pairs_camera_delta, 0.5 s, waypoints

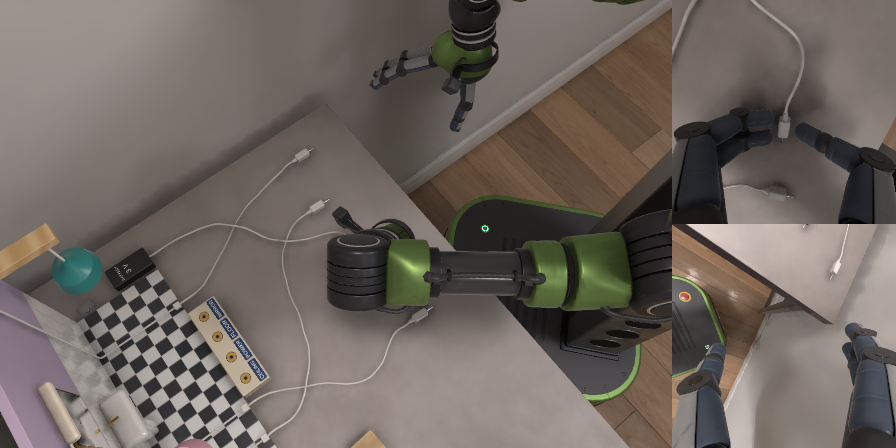R 131 -195 963, -45 42 79, -86 -45 -25, 126, tips 0 -75 146, 12 74 147, -12 74 147. L 52 67 935, -10 26 96, 71 -66 26, 21, tips 0 20 130, 12 -18 131, -12 -18 131. Camera 1684, -2 -38 -92

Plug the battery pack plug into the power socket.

R: position x=+0 y=+0 z=+0 | L: position x=+1 y=+4 z=+9 rotation rx=+0.8 ry=-1.2 rz=+0.4 grip=+1 thumb thumb_x=+0 thumb_y=+0 thumb_z=+0 index index_x=+0 index_y=+0 index_z=+0 middle middle_x=+0 middle_y=+0 middle_z=+0
